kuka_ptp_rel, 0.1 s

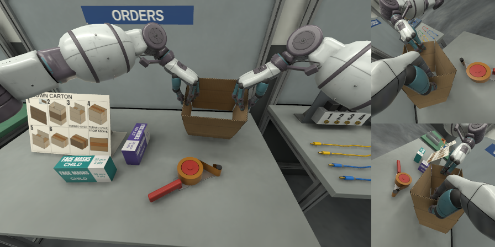R joints 105 55 -58 97 104 -79 -42, 741 -238 267, 9 -1 -100, 16 99 1, 0, tips 23 48 153, 32 66 154, 6 66 154. L joints 124 33 -84 85 117 -69 -51, 776 -2 267, 8 -2 -100, 16 99 0, 0, tips 20 -47 153, 25 -64 155, 6 -65 154. Torso joints 385. Base. Head 0 38. Camera 238 0 567, 79 0 -62, 0 -100 0

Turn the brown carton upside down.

R: PTP_REL {A1 0.90, A2 -1.23, A3 -0.16, A4 -2.43, A5 1.54, A6 -2.47, A7 0.58}
L: PTP_REL {A1 0.51, A2 -1.23, A3 -0.27, A4 -2.63, A5 2.16, A6 -2.33, A7 -0.04}
SET_torso({t1 -1.9})
